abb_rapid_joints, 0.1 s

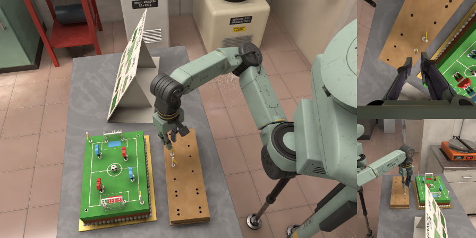R joints 67 107 -65 119 -62 102 -83, 595 -21 125, 0 1 -100, 62 78 0, 20. Torso joints 617. Base. Camera 461 481 907, 12 -60 -79, -98 -20 0
MoveAbsJ [67.4,107.2,-64.7,118.6,-61.8,102.4,-83.4], vmax, fine, tool0;
g_MoveTo 20.0;
Set_torso [617.3];
Set_base [0.0,0.0,0.0];

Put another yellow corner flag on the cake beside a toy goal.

MoveAbsJ [68.2,108.5,-65.8,119.1,-61.6,100.7,-84.0], vmax, fine, tool0;
Set_torso [616.1];
